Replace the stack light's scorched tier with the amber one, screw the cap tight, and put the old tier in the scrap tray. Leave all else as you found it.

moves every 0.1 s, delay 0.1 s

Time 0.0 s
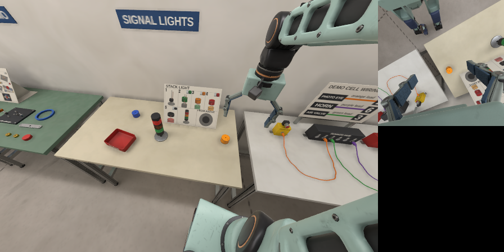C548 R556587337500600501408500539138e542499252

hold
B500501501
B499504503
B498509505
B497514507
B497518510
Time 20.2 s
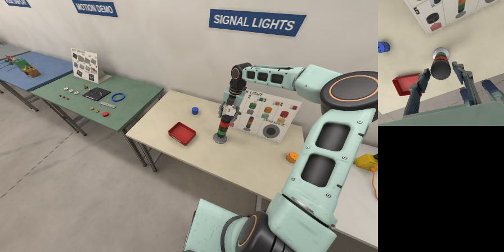C548 R561634388500600501576500436069e588541308

R500500499500557500500
R500500500500557500500
R500500500500556500500e488491499
R500500500500556500500
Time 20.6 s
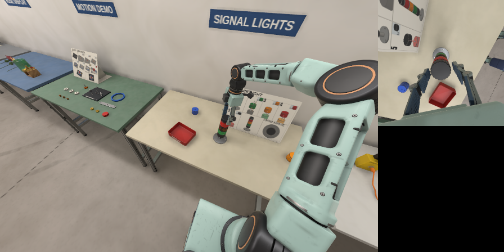C548 R560634388500600501501501400069e583536308

R500500500500557500500
R500500500500557500500
R500500500500557500500
R500500500500557500500
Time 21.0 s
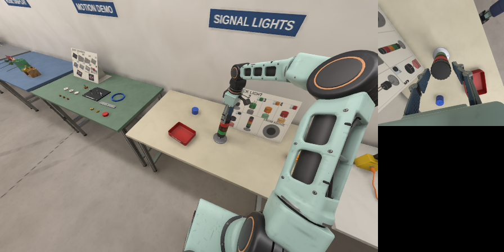C548 R560634388500600501426501433069e576532308

R500500500500556500500e488494500
R500499500500557500500
R501500500500556500500
R500500500500556500500
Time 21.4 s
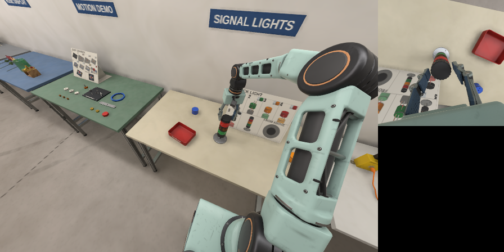C548 R560634388500600500401500513069e570529308

R500500500500556500500
R500500500500557500500
R500500500500556500500
R500499500500557500500e487497500
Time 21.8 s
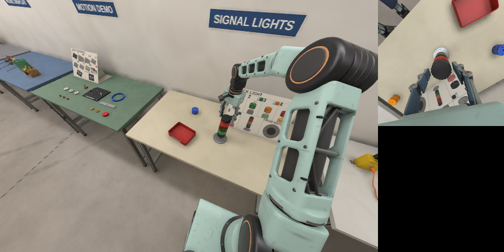C548 R560634388500600500444500583069e563526309

R500500500500556500500
R500500500500556500500
R499500500500557499500
R500500500500557499500
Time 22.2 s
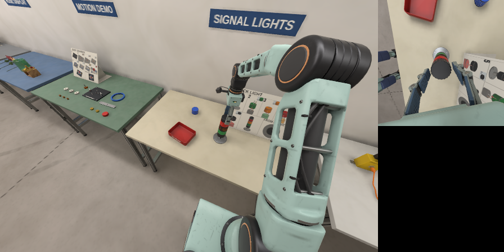C548 R560634388499600501525500597069e557525309

R500500500500556500500e488499501
R500500500500557500500
R500500500500556500500
R500500500500544500500
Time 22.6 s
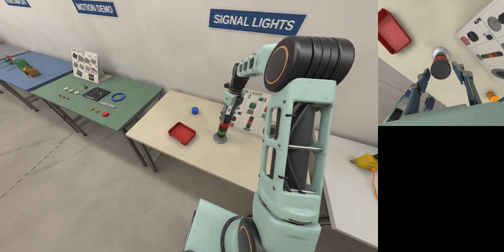C548 R560634388500600500590500545069e550525310

R500500500500521499500
R501500500500505499500
hold
R500500500
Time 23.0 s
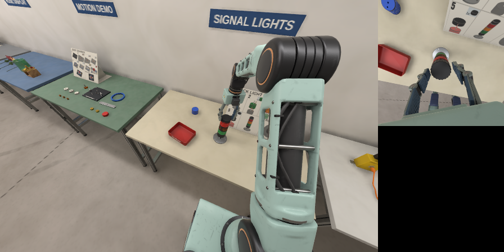C548 R560634388500600501600500506069e547525310

R500500500500500500460
R500500500500500500460
R500500500500500500460
R500500500500500500460
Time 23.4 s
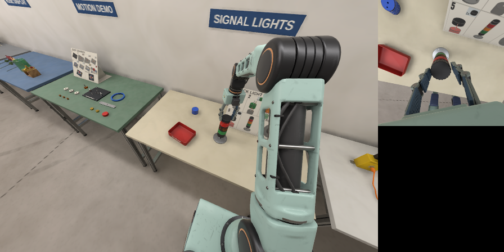C548 R560634388500600501600500506057e547525310

R500500500500500500490
R500500500500500500490
R500500500500487500490
R500500500500464500500
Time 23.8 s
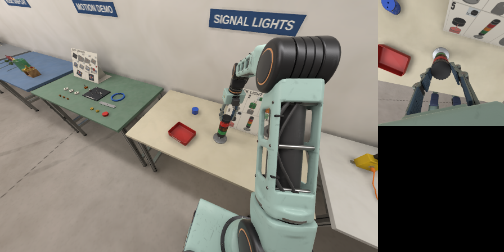C548 R560634388500600501600500506055e547525310

R500500500500449500500
R500500500500444500500
R500500500500444500500
R500500500500443500500
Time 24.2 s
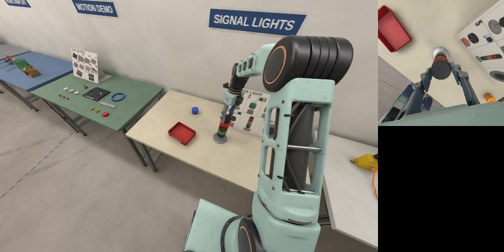C548 R560634388500600501575499566055e551525309

R500500500500443500500
R500500500500443500500
R500500500500443500500
R500500500499443500500
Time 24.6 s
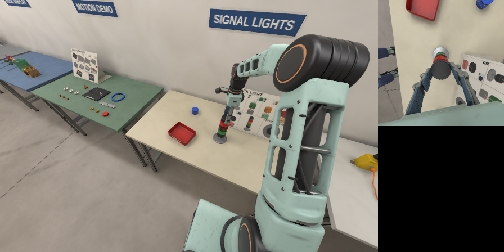C548 R560633388500600501499499600055e557525309

R500500500499443500500e518504500
R500500500499443500500
R500500500499444500500
R500500500499444500500
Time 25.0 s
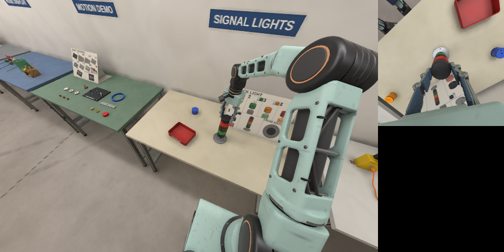C548 R560634388500600501431499573055e564527308

R500500500500443500500
R500500500500443500500
R500500500500444500500e517508499
R500500500500443500500
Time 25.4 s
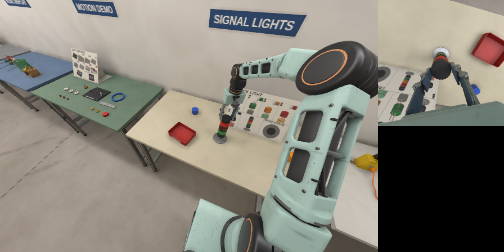C548 R560634388500600501401500486055e570529308

R500500500500443500500
R500500500500444500500
R500500500500443500500e517510499
R500500500500443500500
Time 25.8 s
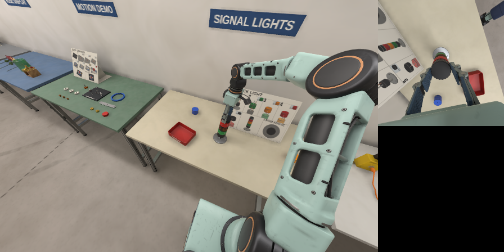C548 R560633388500600500437500423055e577532308

R500500500500443500500
R500500500501444500500
R500500500501444500500
R500500500500443500500e515513500
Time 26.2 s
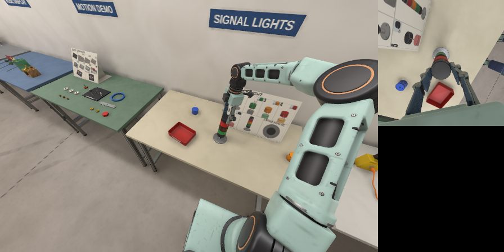C548 R560633388500600500527500404055e584537308

R500500500500443500500
R500500500500443500500
R500500500500443500500
R500500500500443500500e513515501
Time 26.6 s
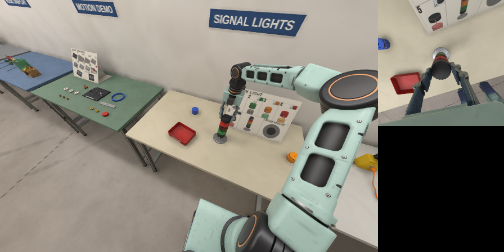C548 R560633388500600501591500458055e589542308

R500500500500457500500
R500500500500478500500
hold
hold
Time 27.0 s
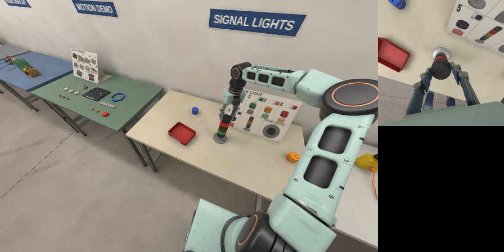C548 R560633388500600501598500517055e593546308

hold
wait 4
R500500500500500500513
hold
hold
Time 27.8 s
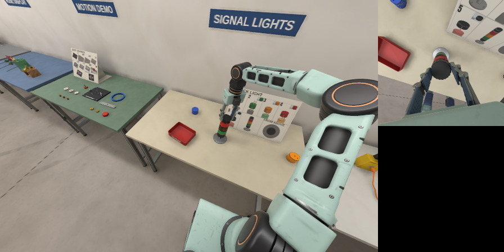C548 R560633388500600501598500518058e593546308

hold
R499500500500513500500
R499500500500536500500
R500500500500551500500
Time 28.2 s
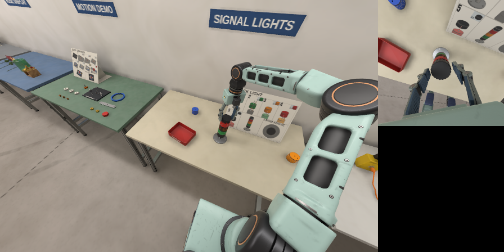C548 R560633388500600501599500516068e592546308

R500500500500556500500e490488499
R500500500500557500500
R500500500500557500500
R500499500500557500500
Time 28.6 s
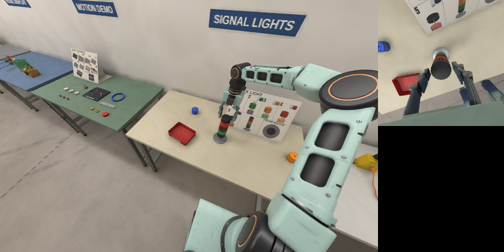C548 R560634388500600500576500436068e588541308

R500499500500556500500e488490499
R500500500500557500500
R500500500500557500500
R500500500500557500500
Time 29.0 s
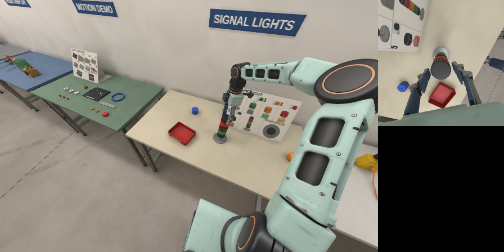C548 R560633388500600501502501400068e582535308

R500500500500556500500
R500500500500556500500e487492500
R500500500500556500500
R500500500500557500500
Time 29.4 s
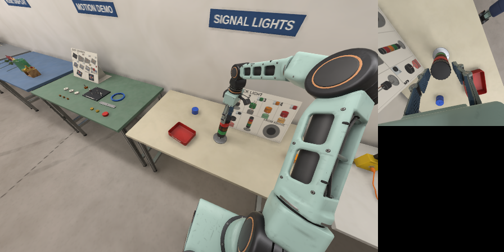C548 R560633388500600500433500426068e575531308

R500500500500557500500
R500499500500557500500
R500500500500556500500
R500500500500556500500e487496500
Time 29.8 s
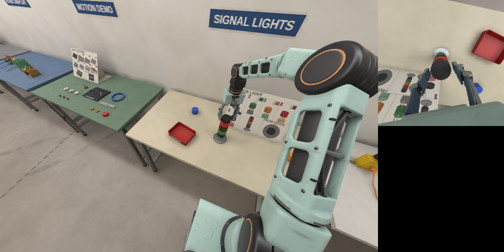C548 R560634388500600500401500513068e568528308

R500500500500557500500
R500500500500557500500
R500499500500556500500
R500500500500556500500
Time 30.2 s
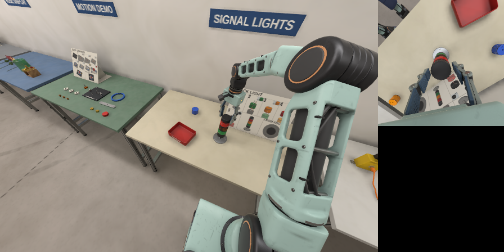C548 R560633388500600501444499583068e562526308

R500500500500556500500e487497501
R500500500500556500500
R500500500500557499500
R500500500500556499500
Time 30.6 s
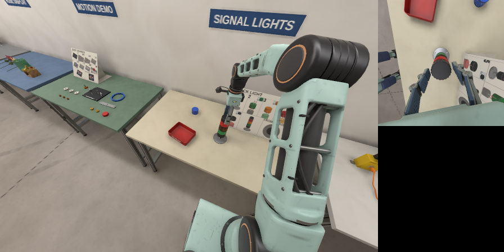C548 R560633388500600501526500597068e556525309

R500500500500556500500
R500500500500557500500e488500501
R500500500500557500500
R500500500500544500500
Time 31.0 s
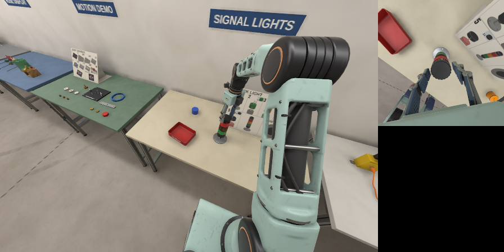C548 R560633388500600500590500544068e549525310

R500500500500521500500
R500500500500505499500
hold
hold
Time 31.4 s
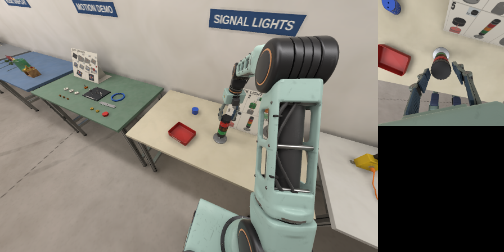C548 R560633388500600501600500506068e546525310

R500500500500500500460
R500500500500500500460
R500500500500500500460
R500500500500500500460
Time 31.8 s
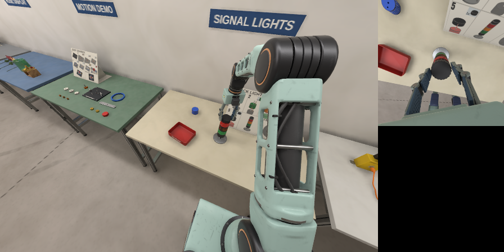C548 R560633388500600501600500506056e546525310

R500500500500500501490
R500500500500500500490
R500500500500487500490
R500500500500464500500
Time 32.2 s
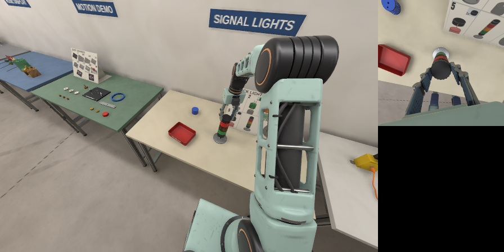C548 R560633388500600501600499506056e546525310

R500500500500449500500
R500500500500444500500
R500500500500443500500
R500500500500443500500e518501499
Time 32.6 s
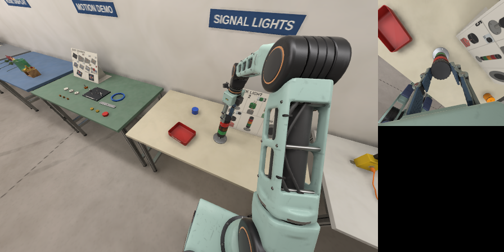C548 R560633388500600501575499566055e551525309

R500500500500444500500
R500500500500443500500
R500500500499443500500
R500500500499443500500
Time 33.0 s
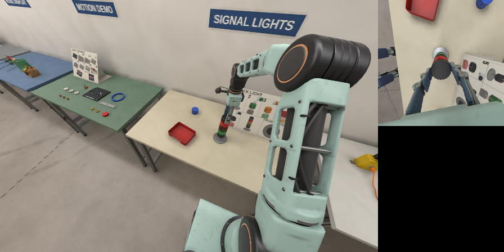C548 R560633388500600501500499600055e557525309

R500500500500443500500
R500500500499444500500e518505499
R500500500499444500500
R500500500499444500500
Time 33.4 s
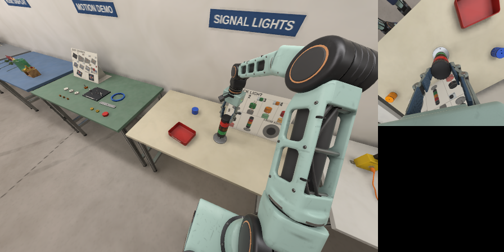C548 R560633388501600501431499573055e564526308

R499500500499443500500
R499500500500442500500
R499500500500443500500
R500500500500443499500e517509500
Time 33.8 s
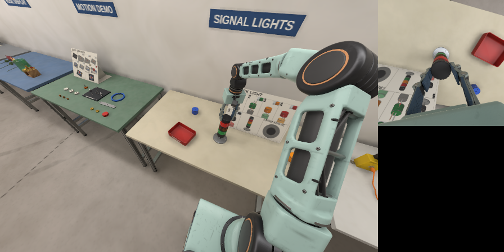C548 R560633388500600501401500486055e571529308

R500500500500443499500
R500500500500443500500
R500500500500443500500
R500500500500444500500
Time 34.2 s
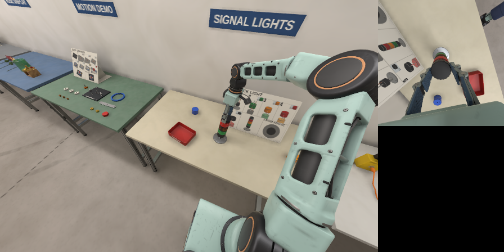C548 R560633388500600500446500416055e578533308

R500500500500444500500
R500500500500443500500e516512500
R500500500500443500500
R500500500500444500500
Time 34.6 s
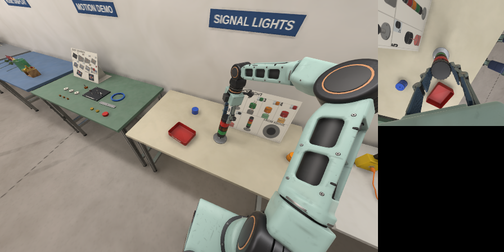C548 R560633388500600500528500404055e584537308

R500499500500444500500
R500497500500443500500e514513500
R500496500500444500500
R500494500500443500500
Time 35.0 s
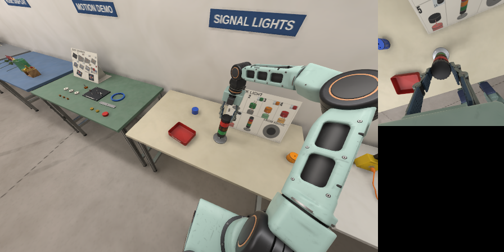C548 R560633388500600501585500448055e589542308

R500494500500455500500
R499499500500478500500
hold
hold
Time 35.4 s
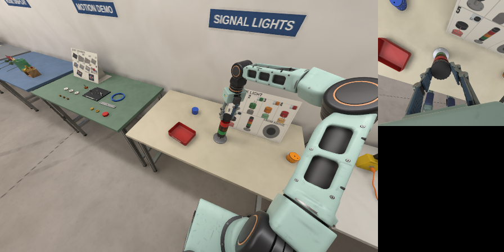C548 R560631388500600501598500517055e592545308

hold
R500492499
R500483496500502500500
R498480485500508500500
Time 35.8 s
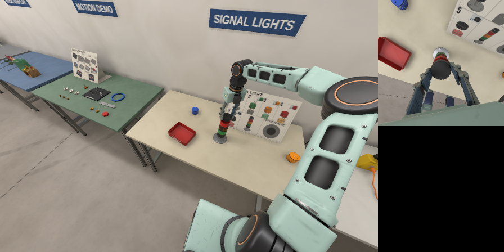C548 R560630388500600501598500517055e592545307

R496485473500516500500e505480479
R494498461500530500500
R493513455499542501500
R493529456499549501500
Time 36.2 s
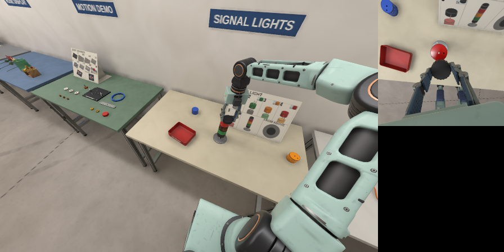C548 R558625377501600502600499492055e593535299

R495540463499551501500
R496548471499552501500
R496551478499551501500
R497554483500551500500e487505518
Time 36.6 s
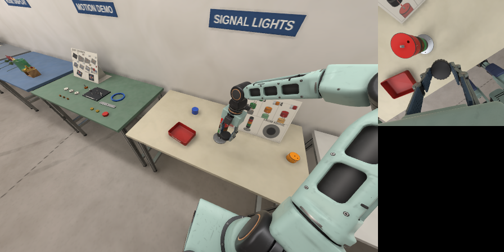C548 R555644360500600501560500420055e589527293

R498556487500551500500
R498555491500548500500
R499553495501542500500
R499545497501527500500
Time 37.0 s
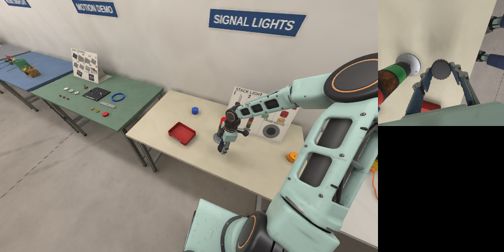C548 R554669355500600500490500400055e583532303

R500536498500512500500
R500524500500504500500
R500515501
R501506500
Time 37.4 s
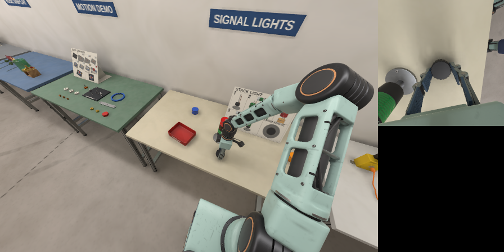C548 R554683354500600500472500404055e579539312

hold
hold
R500502499500500499520
hold
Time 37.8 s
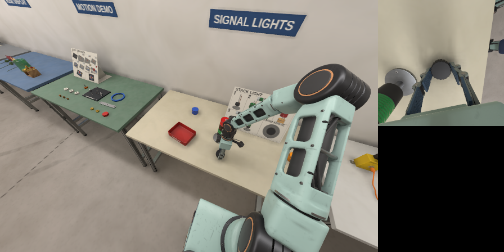C548 R554683355500600500472500404055e579540313

hold
hold
hold
hold
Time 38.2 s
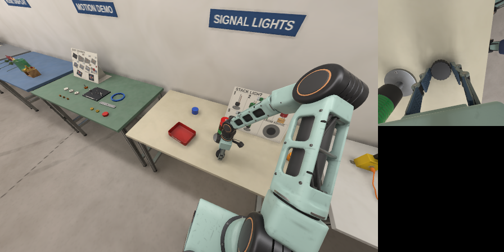C548 R554684354500600500472500404065e578540314

hold
hold
R500495500
R500485500
